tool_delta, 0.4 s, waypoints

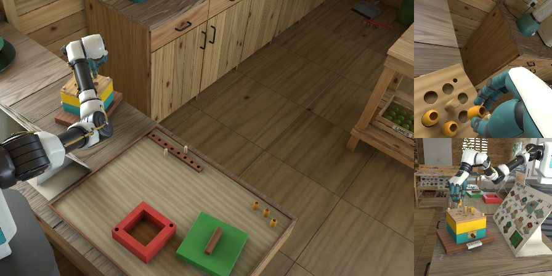R -340 1081 1349, 0 100 0, -19 0 98, 15, tips 15 31 124, 24 61 125, 6 61 125, -10 43 55, -22 42 51. Base. Camera 1288, 7 72 69, 100 -10 0

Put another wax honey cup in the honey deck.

R502500526500500500485t501510497i499496498m500496498r500500500l501500500 B500500500
